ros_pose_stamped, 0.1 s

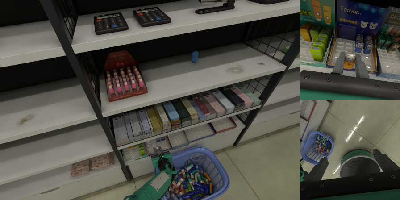R 613 29 849, 0 0 -100, 0 -100 0, 110. L 420 698 370, 65 63 -43, 70 -71 0, 24. Camera 29 471 1234, 61 39 -69, 48 -88 -7
right_pose: {position: {x: 0.6132, y: 0.0293, z: 0.8495}, orientation: {x: 1.000, y: 0.000, z: -0.001, w: 0.001}}
right_gripper: {position: 0.1100}
left_pose: {position: {x: 0.4198, y: 0.6981, z: 0.3699}, orientation: {x: -0.781, y: -0.320, z: -0.497, w: 0.201}}
left_gripper: {position: 0.0244}

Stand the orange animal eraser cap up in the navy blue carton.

right_pose: {position: {x: 0.6133, y: 0.0293, z: 0.8493}, orientation: {x: 1.000, y: 0.000, z: 0.000, w: 0.000}}
left_pose: {position: {x: 0.4222, y: 0.6993, z: 0.3681}, orientation: {x: -0.776, y: -0.312, z: -0.505, w: 0.215}}
left_gripper: {position: 0.0189}
